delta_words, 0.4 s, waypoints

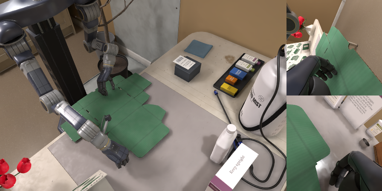R -154 944 421, -3 100 1, 93 3 -36, 48, tips 9 -25 117, 20 36 110, 5 39 108, -10 37 104, -21 40 96. L -260 951 847, 29 88 -37, 72 5 69, 47, tips 14 -16 124, 21 -78 125, 4 -78 125, -12 -78 122, -27 -80 109. Base. Camera 1719, -5 76 64, 100 6 0

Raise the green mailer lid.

R left 2 down 18 tipaway 0 open 2t498494496i500500500m500500500r501500500l501500500 L left 1 down 12 close 1t502499501i500500500m500500500r500500500l500500500 B500500500
